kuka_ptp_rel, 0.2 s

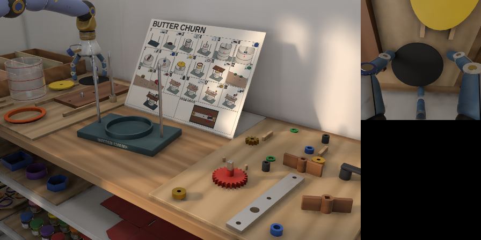R joints -2 74 17 35 -18 72 -53, 706 74 23, 0 0 -100, 43 90 0, 118, tips 0 -68 147, 58 33 147, -58 33 147. Torso joints 584. Base. Camera -223 -1147 475, 71 59 -39, 64 -77 -1

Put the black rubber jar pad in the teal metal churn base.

PTP_REL {A1 -0.58, A2 0.95, A3 0.20, A4 -1.94, A5 -0.24, A6 1.02, A7 -1.59}
GRIP(117.8)
